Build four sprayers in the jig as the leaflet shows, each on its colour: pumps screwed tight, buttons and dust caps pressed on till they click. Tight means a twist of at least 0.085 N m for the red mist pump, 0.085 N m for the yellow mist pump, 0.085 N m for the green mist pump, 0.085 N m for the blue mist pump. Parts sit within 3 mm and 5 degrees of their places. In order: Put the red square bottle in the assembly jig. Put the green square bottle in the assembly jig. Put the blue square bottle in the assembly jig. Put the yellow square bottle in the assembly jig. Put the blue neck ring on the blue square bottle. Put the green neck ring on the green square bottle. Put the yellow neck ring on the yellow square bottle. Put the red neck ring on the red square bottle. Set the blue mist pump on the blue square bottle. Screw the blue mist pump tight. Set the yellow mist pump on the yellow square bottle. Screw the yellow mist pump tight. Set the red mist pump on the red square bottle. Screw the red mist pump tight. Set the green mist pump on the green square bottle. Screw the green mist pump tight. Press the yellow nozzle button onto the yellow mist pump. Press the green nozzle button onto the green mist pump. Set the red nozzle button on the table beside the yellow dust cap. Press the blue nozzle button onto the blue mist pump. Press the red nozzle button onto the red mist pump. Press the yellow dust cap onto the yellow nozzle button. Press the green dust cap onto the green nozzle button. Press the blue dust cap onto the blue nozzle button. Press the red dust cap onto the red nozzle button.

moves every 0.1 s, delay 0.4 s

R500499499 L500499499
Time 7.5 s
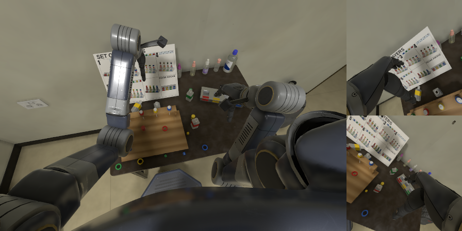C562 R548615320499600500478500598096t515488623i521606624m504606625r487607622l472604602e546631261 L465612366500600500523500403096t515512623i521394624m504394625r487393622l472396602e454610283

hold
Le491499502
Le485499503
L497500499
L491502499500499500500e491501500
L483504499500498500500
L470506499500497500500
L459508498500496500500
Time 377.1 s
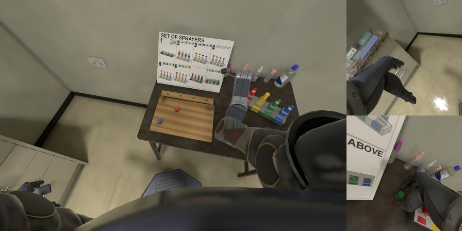C562 R594677390499600500559500581034t515522624i523571626m507571625r490540566l478539560e552620295 L387645244500600500580500440096t515512623i521394624m504394625r487393622l472396602e476624219

Rt500511500i500494500
Rt500504500i500494500m500495500
R500500499500499500500t500501500i500495500m500499500
Rt501512496i499493498m499493497r500500499l500500499
Rt502525490i498489495m499488494r500500497l501500497
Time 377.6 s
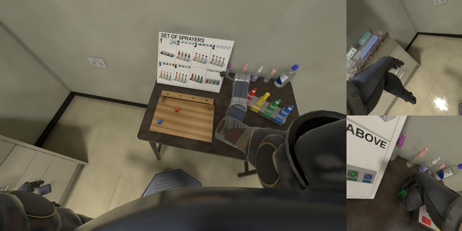C562 R595680390499600501559500581019t515530624i523566626m507563626r490540566l478539560e552620295 L387645244500600500580500440096t515512623i521394624m504394625r487393622l472396602e476624219

Rt502523492i499491496m499489495
Rt502522492i499490496r500500497l501501497
R500498499t502523491i499488496m500488495r500500497l501501497
R500493499i498489496
R500486499t502521492m500489495r500500497l500500498
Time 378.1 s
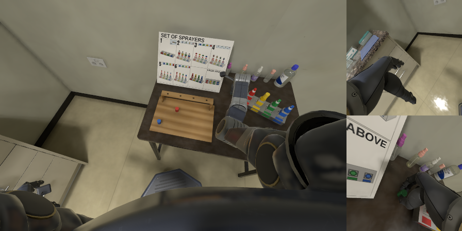C562 R595681389499600500558500582013t515533623i523562625m506561625r490540564l479539558e553620295 L387645244500600500580500440096t515512623i521394624m504394625r487393622l472396602e476624219

R501475498500501500500t501520493i498490497r500501497l500500498
R503465496t501518493i498491497m499490496l500500498
R507457495501502500500t501519493r500501497l500501498
R511454493t502521492i498490496m499489495l500501498
R517455487500502500500t502523491i498488496m499488494r500501498
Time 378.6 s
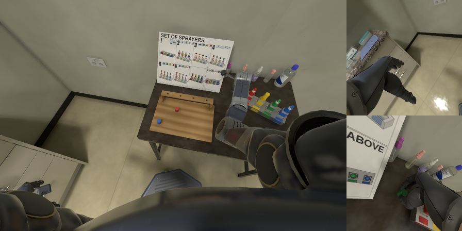C562 R595675389499600501558500581013t515533624i524562625m507561625r490540560l479540554e552620294 L387645244500600500580500440096t515512623i521394624m504394625r487393622l472396602e476624219

R524459481500503500500t502524490m500487494l500501499
R530467476t502525490i498487496m500487494r500502499
R533474474500502499500t502525489i498486495
R536482472500503499500t502522491i499488496m499488495
R539488470500503500500t501516494i499492497m499491496r499501499
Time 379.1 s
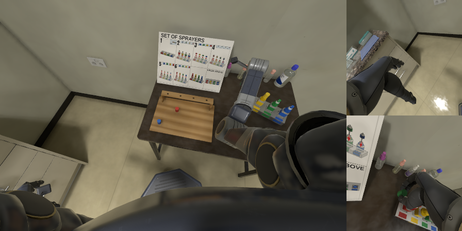C562 R603651384500600502562499579013t515533624i523562625m505561625r490541557l478541551e553620295 L387645244500600500580500440096t515512623i521394624m504394625r487393622l472396602e476624219

R540492469500502500500t500515495
R540493469501502500500m500492496
R539497470500502499500
R536501471500502499500t501517494m500491496
R528509477500502500500t502520493i498491497m500490496
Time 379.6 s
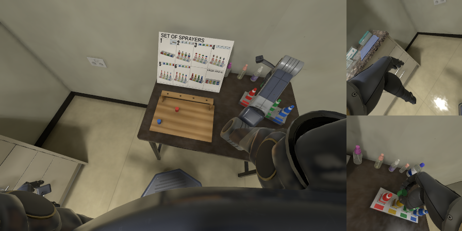C562 R624642368501600502565498576013t515533623i524562625m505561625r490543556l478542551e559620293 L387645244500600500580500440096t515512623i521394624m504394625r487393622l472396602e475624219

R519515484
R509514491500501499500t502521492i498490497
R502510496
R499505499
R499501499
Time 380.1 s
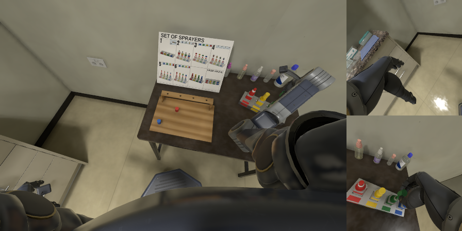C562 R641645355501600502568498574013t515533624i523562625m506561625r490543555l478542551e565620291 L387645245500600500580500440096t515512623i521394624m504394625r487393622l472396602e475624219

Rt501519493
hold
Rt501518493
R498500499i499490497
R497501499t501518494
R498502499i499491497m500490496
R499503499
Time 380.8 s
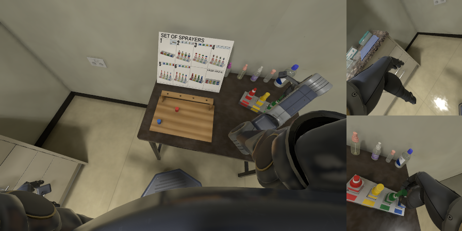C562 R642648355502600502568497573013t515533623i523562625m506561625r490543555l478542551e565621290 L387645245500600500580500440096t515512623i521394624m504394625r487393622l472396602e475624219

R499505499
R499505500t501517494m500491496
R499505500i499492497
R500505499501500500500t501516494
R500504499
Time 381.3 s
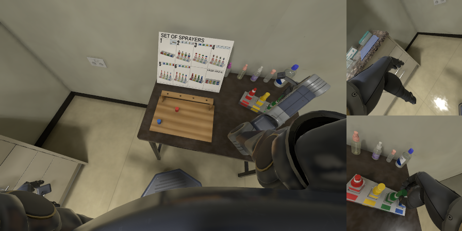C562 R641650355502600502568497573014t515533624i524562625m506561625r490543555l478542551e564621289 L387645245500600500580500440096t515512623i521394624m504394625r487393622l472396602e475624219

R500504499
R499504499t502519494
R500504498t502520493i498491497m499490495
R500505498
R500505498
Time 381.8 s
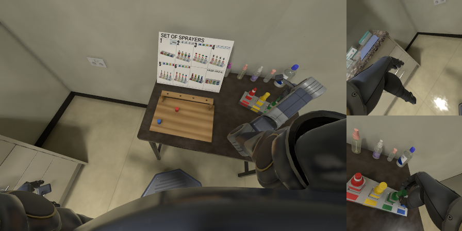C562 R641653355501600503568497573014t515532623i524561625m506561625r490543555l478542551e564622289 L387645245500600500580500440096t515512623i521394624m504394625r487393622l472396602e475624219

R500505499
R499506498t503523491i498489496m500489495
R499508498t503527488i498487495m500487494
R499510499t504530486i497485494m500486493
R499512499
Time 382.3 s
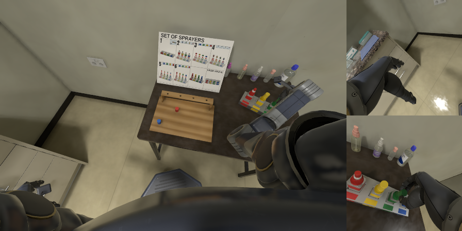C562 R641656355502600503568496573013t515533623i524561625m506560624r490543555l478542551e564622288 L387645245500600500580500440096t515512623i521394624m504394625r487393622l472396602e475624219

R501500500500500500500t504530486m499485493
R500500499499500501500t504531486
hold
hold
hold
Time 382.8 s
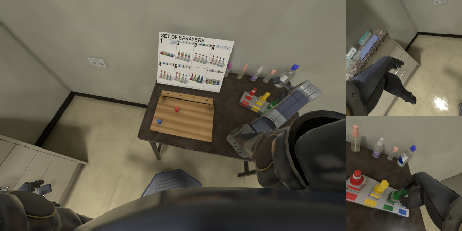C562 R642656356503600504568495573013t515533623i523561624m506560624r490543555l478542551e564622288 L387646245500600500580500440096t515512623i521394624m504394625r487393622l472396602e476624220

hold
Rt504529487
R499501499t502515495i499492498m501493497
R498501498t500499500i500501500m500500501
Rt500498500i500502500m500502500
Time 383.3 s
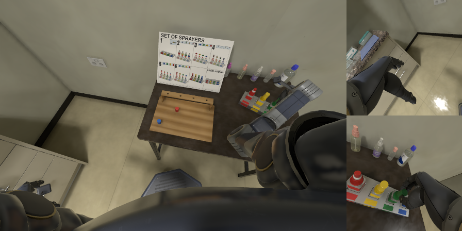C562 R642656355502600503568496573012t514534623i523562625m504560624r490543555l478542551e564622288 L387645245500600500580500440096t515512623i521394624m504394625r487393622l472396602e476624219

Rt500498500i500503500m499503500
Rt500497500i500504500m500504500
Rt500492500i500508500m500508500r500498502l500499502
Rt501492501m501507501r500499504l501497503
Ri500504500m502505500r500498507l501498505
Rr500499506
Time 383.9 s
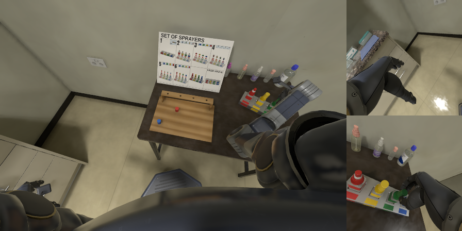C562 R641656355502600503568496573018t514531623i523565625m504563624r490543555l478542551e563622288 L387645245500600500580500440096t515512623i521394624m504394625r487393622l472396602e475624219

Rm501501500r500499503
Rr500500502l500500502
Rr500500502
R499494499l500500502
R499488499r500500502
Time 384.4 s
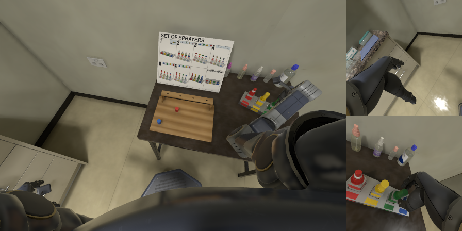C562 R641656355502600503568497573033t515523624i523571625m506570625r490541562l479539556e563622288 L387645245500600500580500440096t515512623i521394624m504394625r487393622l472396602e475624219

R496481499l501500502
R491475498
R479477496500499500500
R463484495499498501500
R453494493
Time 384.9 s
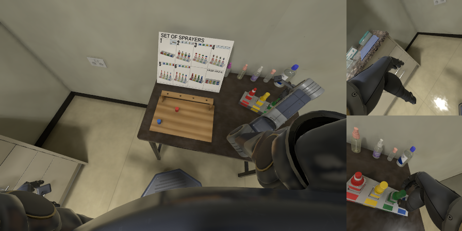C562 R640652355502600503568496573033t515523624i523571625m506571625r490541565l478539559e563622288 L387645245500600500580500440096t515512623i521394624m504394625r487393622l472396602e475624219

R448501492500499500500
R446506492500498500500
R445507492
R445508492499498501500
R446508493
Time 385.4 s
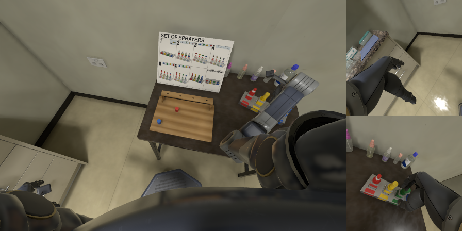C562 R620645352502600503567497575033t515523624i523571625m506571625r490541566l479539560e554627280 L387645245500600500580500440096t515512623i521394624m504394625r487393622l472396602e475624219

R447507493500498501500
R448506492
R448505493499499501500
R447505494499498501500
R447505494
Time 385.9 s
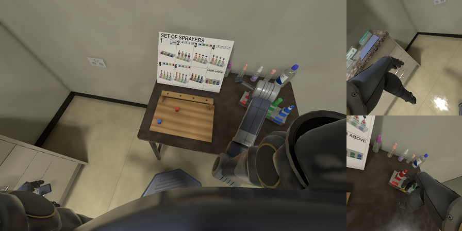C562 R590649348502600503564497577033t515523624i523571625m506571625r490541566l479539560e547631260 L387645245500600500580500440096t515512623i521394624m504394625r487393622l472396602e476624219

R447505494500498501500
R447505494
R447505493499498501500
R447507493
R447507494500498500500
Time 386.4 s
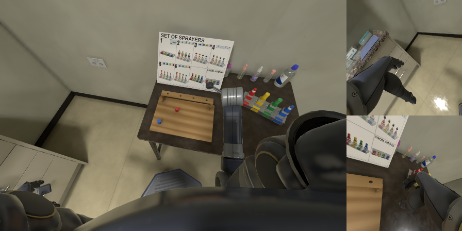C562 R561652345501600502562498579033t515523624i523571625m506571625r490541566l479539560e549631250 L387645245500600500580500440096t515512623i521394624m504394625r487393622l472396602e476624219

R447507494500498500500
R447508493
R447508493499498501500
R446506493
R447505493500498501500
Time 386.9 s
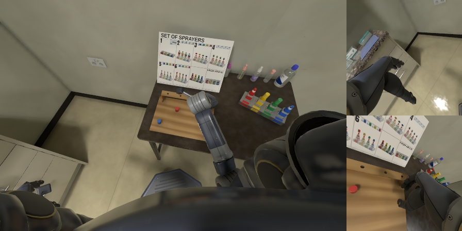C562 R531656341501600502559498581033t515523624i523571625m506571625r490541566l479539560e550631253 L387645245500600500580500440096t515512623i521394624m504394625r487393622l472396602e476624219

R447505493500498501500
R448507493
R450510493499498500500
R457515494
R466519495500499501500
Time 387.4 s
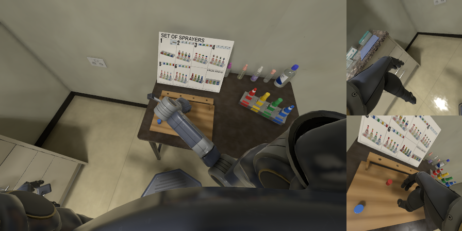C562 R501660338500600501557499582033t515523624i523571625m506571625r490541566l479539560e543630265 L387645245500600500580500440096t515512623i521394624m504394625r487393622l472396602e476624219

R479519496
R492515498
R499509499
hold
hold
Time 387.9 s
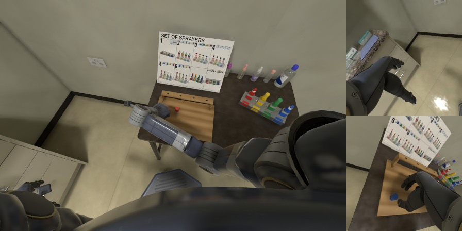C562 R480669335500600501555499583033t515523624i523571625m506571625r490541566l479539560e533627274 L387645245500600500580500440096t515512623i521394624m504394625r487393622l472396602e476624219

hold
R501499500500498500500
R501499500500496500500
R501499499500493500500
R501500499500491500500
R502500499500491500500
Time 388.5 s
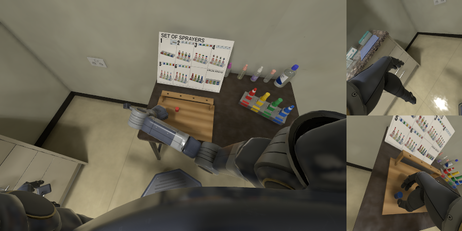C562 R479671335500600501555500584033t515523624i523571625m506571625r490541566l479539560e533627273 L387645245500600500580500440096t515512623i521394624m504394625r487393622l472396602e476624219

R501499499500491501500
R501499499500493501500
R501499500500496500500
hold
hold
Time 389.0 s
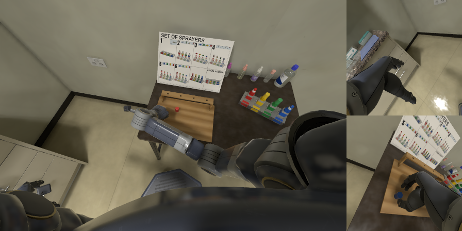C562 R479671335500600500542500591033t515523624i523571625m506571625r490541566l479539560e537629271 L387645245500600500580500440096t515512623i521394624m504394625r487393622l472396602e476624219

hold
R501504498
R501509498
R501513498
R501514499
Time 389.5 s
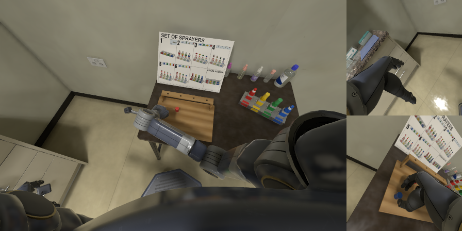C562 R479671335499600500537500593033t515523624i523571625m506571625r490541566l479539560e537629270 L387645245500600500580500440096t515512623i521394624m504394625r487393622l472396602e476624219

R501510499
R501506499t500504500i501498500m500496500
Rt500511500i501490500m500490500
hold
Rt500504500i500494500m500495500
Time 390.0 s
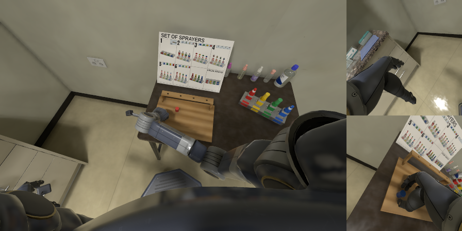C562 R479677334499600500537500593033t515523624i523571625m506571625r490541566l479539560e538629270 L387645245500600500580500440096t515512623i521394624m504394625r487393622l472396602e476624219

R500500499500499500500t500498500i500496500m501500500
Rt501514496i499495499m500493497r500500499l500500499
Rt504530487i497487495m499486493r500500497l500500497
Rt505536483i497485493m499483491
Rt503526489i498487495m499487494r500500497l501501497
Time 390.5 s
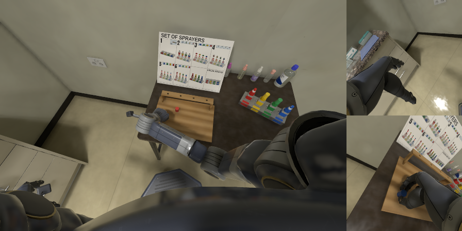C562 R479678334499600500536500593018t515530624i524562625m506563625r490541566l479539560e538629270 L387645245500600500580500440096t515512623i521394624m504394625r487393622l472396602e476624219

R501498500t502524490i498485494m500486494r500500497l501501498
R501493500i497485495l501501498
R503487500t502523491r500500497l500500498
R514480501501502500500t502522491i497486495m500487494l500500498
R527476502500503500500t501521492i498487495m500488495r500501497l500500498
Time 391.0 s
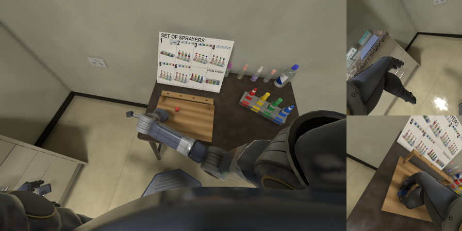C562 R479678334499600500536500593012t515534623i524562625m505561625r490541562l479540556e538629270 L387645245500600500580500440096t515512623i521394624m504394625r487393622l472396602e476624219

R540479503500504500500l500501498
R549485503500505500500t502522491i498486495r500501498l500501498
R552489503500506500500
R551491503500506499500t502521492i497488496r500501498l500501499
R551491503501505499500
